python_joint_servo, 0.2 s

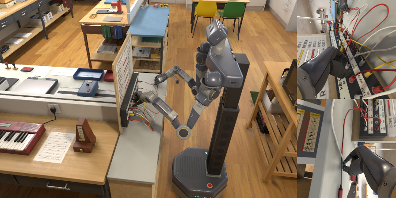R joints 47 5 3 91 56 -73 -126, 461 -414 13, 63 -33 -70, 56 82 11, 1, tips 13 35 124, 16 58 125, 6 45 63, -10 43 56, -22 42 51. L joints 37 40 -51 98 54 -68 -79, 571 94 172, 70 -1 -71, 2 100 0, 12, tips 15 -28 124, 15 -67 125, 7 -42 71, -10 -40 64, -22 -39 58. Torso joints 665. Base. Camera 316 1390 1222, 9 -79 -61, -99 -11 -1
right.servo_j([0.829, 0.096, 0.058, 1.586, 0.979, -1.270, -2.199])
right.gripper.move(0.001)
right.move_thumb(0.013, 0.035, 0.124)
right.move_index(0.016, 0.058, 0.125)
right.move_middle(0.006, 0.045, 0.063)
right.move_ring(-0.010, 0.043, 0.056)
right.move_little(-0.022, 0.042, 0.051)
left.servo_j([0.647, 0.691, -0.895, 1.710, 0.949, -1.182, -1.375])
left.gripper.move(0.012)
left.move_thumb(0.015, -0.028, 0.124)
left.move_index(0.015, -0.067, 0.125)
left.move_middle(0.007, -0.042, 0.071)
left.move_ring(-0.010, -0.040, 0.064)
left.move_little(-0.022, -0.039, 0.058)
torso.move(0.665)
base.move(0.000, 0.000, 0.000)

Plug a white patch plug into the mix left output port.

right.servo_j([0.820, 0.096, 0.049, 1.697, 0.919, -1.341, -2.123])
right.gripper.move(0.000)
right.move_thumb(0.018, 0.051, 0.119)
right.move_index(0.018, 0.044, 0.120)
right.move_little(-0.021, 0.041, 0.051)
left.servo_j([0.689, 0.636, -0.913, 1.796, 0.920, -1.217, -1.360])
left.gripper.move(0.011)
left.move_thumb(0.016, -0.028, 0.125)
left.move_index(0.015, -0.066, 0.125)
left.move_middle(0.007, -0.042, 0.072)
left.move_ring(-0.010, -0.040, 0.066)
left.move_little(-0.022, -0.040, 0.059)
